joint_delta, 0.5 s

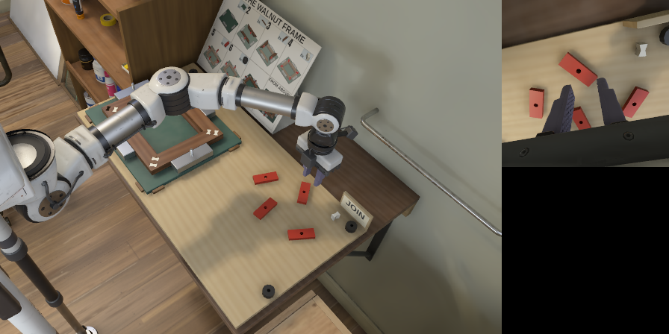R joints -17 96 89 71 85 93 123, 833 -196 108, 0 0 -100, 6 -100 0, 30. Torso joints 686. Base. Camera 260 -658 1028, 39 49 -78, 82 -58 5

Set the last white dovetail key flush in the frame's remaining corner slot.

R660470523321520475590500 B500500500
